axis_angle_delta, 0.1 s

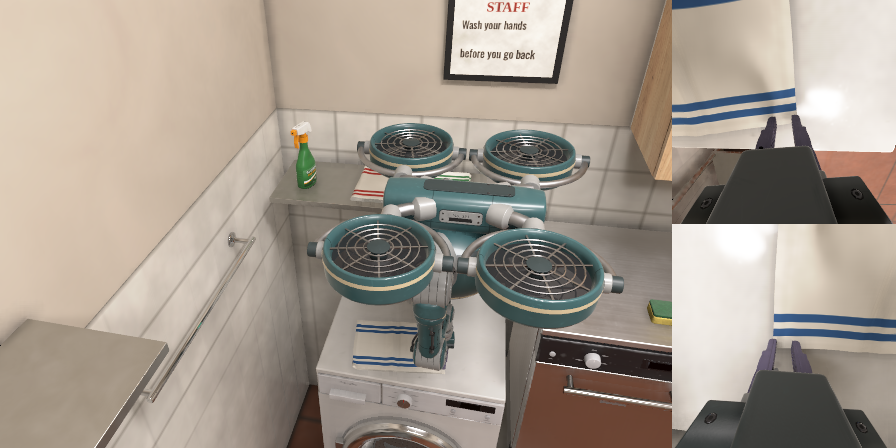R 19 -235 878, -1 1 -100, 99 12 -1, 21. L -5 -39 879, 0 -1 -100, -99 -12 0, 22. Camera -40 1141 2225, 23 -79 -56, -97 -25 -5

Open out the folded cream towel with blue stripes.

right position: -0.1 0.0 -1.2; rotation: -0.34 -0.33 -0.88 0.1
left position: -0.1 -0.1 -1.1; rotation: -0.78 0.53 -0.34 0.1
